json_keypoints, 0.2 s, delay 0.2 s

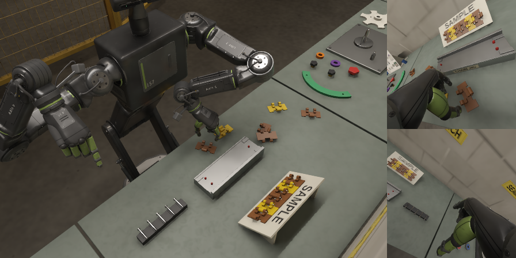R 296 -405 400, 0 0 -100, 100 0 0, 72, tips 15 -12 123, 15 106 124, 6 44 75, -10 40 66, -21 39 60. L 284 58 54, 0 0 -100, -90 -43 0, 38, tips 14 -11 124, 15 -83 125, 6 -44 75, -10 -40 66, -21 -39 60. Base. Camera 872 -555 1066, -49 45 -75, 70 72 -3
{"right": {"points": [296.2, -405.8, 520.4, 250.0, -405.4, 400.5, 341.8, -405.4, 400.3], "thumb": [15.1, -12.3, 123.0], "index": [15.4, 105.5, 123.8], "middle": [5.9, 43.7, 74.7], "ring": [-9.7, 40.4, 66.3], "little": [-21.1, 39.0, 59.9]}, "left": {"points": [284.1, 58.0, 174.0, 258.4, 45.5, 54.0, 310.5, 70.1, 54.1], "thumb": [14.5, -10.5, 124.0], "index": [14.9, -82.6, 125.1], "middle": [6.3, -43.6, 74.7], "ring": [-9.9, -40.1, 65.8], "little": [-21.3, -39.1, 59.5]}, "base": [0.0, 0.0, 0.000]}

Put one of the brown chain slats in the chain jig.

{"right": {"points": [296.5, -404.5, 521.2, 250.5, -404.2, 401.2, 342.2, -404.2, 401.1], "thumb": [14.9, -11.9, 123.1], "index": [15.7, 105.6, 124.2], "middle": [6.0, 43.7, 74.6], "ring": [-9.8, 40.6, 66.2], "little": [-20.6, 38.9, 60.0]}, "left": {"points": [284.2, 58.8, 166.2, 257.3, 46.4, 46.4, 309.8, 71.2, 46.1], "thumb": [14.6, -10.1, 124.0], "index": [14.9, -82.9, 125.1], "middle": [6.3, -43.6, 74.8], "ring": [-10.0, -40.6, 66.3], "little": [-20.7, -39.6, 59.1]}, "base": [-0.3, 0.0, 0.000]}
